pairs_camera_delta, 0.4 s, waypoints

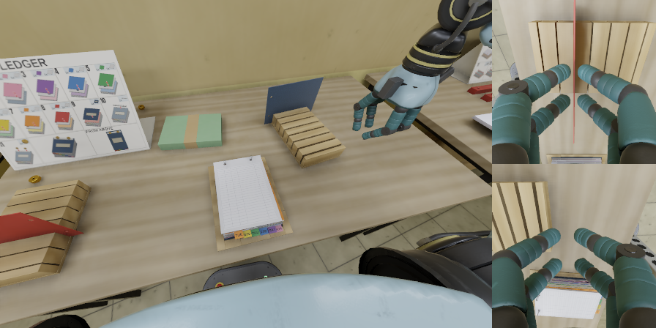R 290 -79 379, 0 60 80, 33 76 -56, 12, tips 18 -21 131, 19 8 131, -19 8 131, -19 -21 131. L -536 98 264, 1 59 80, -22 -78 58, 6, tips 18 11 131, 19 -11 131, -19 -12 131, -19 12 131. Base. Camera 449, 0 -59 -80

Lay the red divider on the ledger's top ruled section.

R: position x=+0 y=+0 z=+0 rotation rx=-0.1 ry=-0.1 rz=-0.1 grip=+1 index index_x=+0 index_y=+0 index_z=+0 middle middle_x=+0 middle_y=+0 middle_z=+0 ring ring_x=+0 ring_y=+0 ring_z=+0 | L: position x=+1 y=+3 z=+4 grip=+1 thumb thumb_x=+0 thumb_y=+0 thumb_z=+0 index index_x=+0 index_y=+0 index_z=+0 middle middle_x=+0 middle_y=+0 middle_z=+0 ring ring_x=+0 ring_y=+0 ring_z=-1 | base forward=+0 left=+0 turn_left=+0.0
